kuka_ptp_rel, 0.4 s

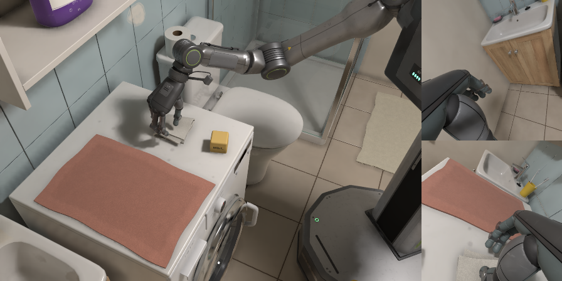R joints 41 26 75 40 -81 -21, 784 -328 61, -1 0 -100, 88 48 -1, 34, tips 18 30 148, 28 82 149, 8 82 149, -12 48 78, -26 47 71. L joints 31 50 98 46 -88 14, 688 496 165, 0 0 -100, -100 0 0, 114, tips 18 13 147, 25 -124 148, 5 -124 149, -15 -125 145, -33 -123 122. Torso joints 761. Camera 957 555 992, -22 -63 -75, -95 33 1

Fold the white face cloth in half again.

R: PTP_REL {A1 -2.55, A2 -4.30, A3 8.60, A4 -22.92, A5 -6.18, A6 29.69}
R: GRIP(34.1)
L: PTP_REL {A1 0.04, A2 -0.06, A3 -0.10, A4 -0.05, A5 0.01, A6 -0.07}
